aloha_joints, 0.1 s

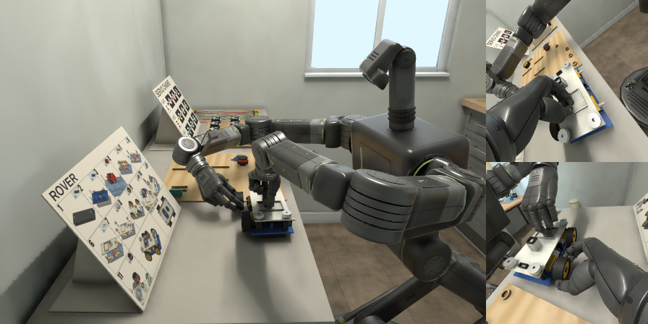R joints 95 34 -86 66 142 -94 -33, 470 -128 43, -73 9 -68, 12 99 0, 48, tips 16 13 124, 23 76 125, 6 76 126, -10 43 56, -22 42 51. L joints 117 30 -96 108 120 -53 -26, 400 -24 79, 0 -1 -100, 13 99 -1, 0, tips 15 -42 123, 23 -53 124, 6 -54 124, -9 -41 64, -21 -39 58. Torso joints 178. Base. Camera 641 809 551, -18 -91 -38, -98 20 0
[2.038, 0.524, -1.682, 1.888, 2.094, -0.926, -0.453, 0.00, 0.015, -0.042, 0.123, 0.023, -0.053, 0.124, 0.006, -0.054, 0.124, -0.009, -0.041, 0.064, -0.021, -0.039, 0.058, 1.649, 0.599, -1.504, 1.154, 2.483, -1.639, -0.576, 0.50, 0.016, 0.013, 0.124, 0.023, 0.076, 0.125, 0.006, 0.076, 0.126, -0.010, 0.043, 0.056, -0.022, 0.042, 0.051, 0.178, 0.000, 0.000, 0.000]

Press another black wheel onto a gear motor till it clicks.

[2.028, 0.524, -1.694, 1.891, 2.082, -0.922, -0.455, 0.03, 0.015, -0.039, 0.124, 0.024, -0.055, 0.125, 0.006, -0.056, 0.125, -0.009, -0.041, 0.064, -0.021, -0.039, 0.058, 1.649, 0.605, -1.502, 1.170, 2.484, -1.633, -0.570, 0.35, 0.019, 0.054, 0.112, 0.022, 0.056, 0.120, 0.006, 0.055, 0.119, -0.010, 0.043, 0.056, -0.021, 0.042, 0.051, 0.177, 0.000, 0.000, 0.000]
